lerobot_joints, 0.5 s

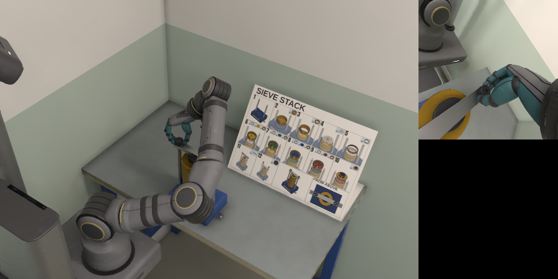R joints 71 72 117 91 -32 105 -68, 375 -21 239, 0 0 -100, -35 94 0, 21, tips 13 22 105, 18 56 105, 3 56 105. Torso joints 427. Base. Camera -506 -713 1207, 63 42 -65, 56 -83 1
{"j1.pos": 71.1, "j2.pos": 72.5, "j3.pos": 117.2, "j4.pos": 91.0, "j5.pos": -31.7, "j6.pos": 105.4, "j7.pos": -67.9, "grip.pos": 26, "thumb_x.pos": 12.9, "thumb_y.pos": 22.5, "thumb_z.pos": 104.8, "index_x.pos": 17.7, "index_y.pos": 56.3, "index_z.pos": 105.4, "middle_x.pos": 3.4, "middle_y.pos": 56.4, "middle_z.pos": 105.0, "t1.pos": 427.0, "forward.pos": 0.0, "left.pos": 0.0, "turn_left.pos": 0.0}

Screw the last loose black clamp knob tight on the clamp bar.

{"j1.pos": 82.9, "j2.pos": 69.9, "j3.pos": 118.8, "j4.pos": 100.4, "j5.pos": -32.0, "j6.pos": 90.8, "j7.pos": -52.1, "grip.pos": 3, "thumb_x.pos": 16.4, "thumb_y.pos": 54.9, "thumb_z.pos": 90.3, "index_x.pos": 16.9, "index_y.pos": 35.6, "index_z.pos": 97.0, "middle_x.pos": 4.1, "middle_y.pos": 47.2, "middle_z.pos": 100.9, "t1.pos": 427.2, "forward.pos": -0.1, "left.pos": -0.1, "turn_left.pos": 0.0}
